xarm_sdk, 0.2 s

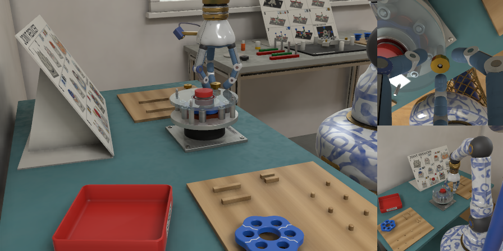R 393 -197 112, 1 0 -100, -93 -36 -1, 37, tips 0 -27 146, 24 12 146, -22 14 146. Base. Camera 758 666 361, -30 -88 -36, -94 33 -3
arm.set_servo_cartesian([393.0, -197.2, 111.9, -179.6, -0.2, -69.0])
arm.set_gripper_position(222)
arm.move_thumb(0.0, -27.1, 146.3)
arm.move_index(23.5, 11.7, 146.3)
arm.move_middle(-22.1, 14.0, 146.3)
base.move(0.0, 0.0, 0.0)

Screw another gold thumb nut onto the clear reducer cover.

arm.set_servo_cartesian([393.0, -197.2, 112.7, -179.6, -0.2, -69.0])
arm.set_gripper_position(236)
arm.move_thumb(0.0, -28.0, 146.0)
arm.move_index(23.9, 13.2, 146.1)
arm.move_middle(-23.7, 14.2, 146.8)
